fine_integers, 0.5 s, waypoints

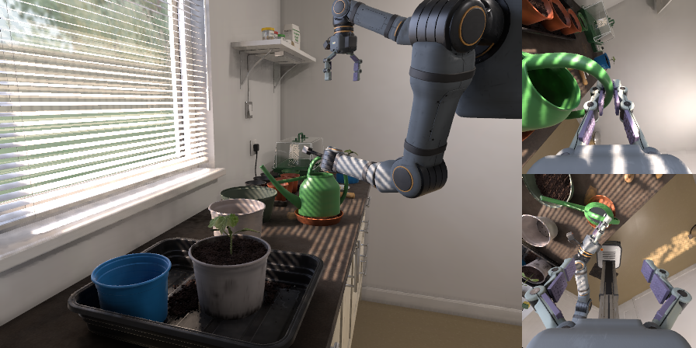R 626 15 498, 0 0 -100, 0 -100 0, 106. L 664 27 231, 82 -57 -10, -10 -32 94, 13. Camera -396 807 425, 89 -42 -19, -43 -90 -1
62593,1478,49770,31397,9,-52,10595,66402,2707,23095,16796,5549,9553,1305

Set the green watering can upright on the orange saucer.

62588,1480,49774,31405,10,-24,10597,66394,2599,22075,16900,5634,9604,0
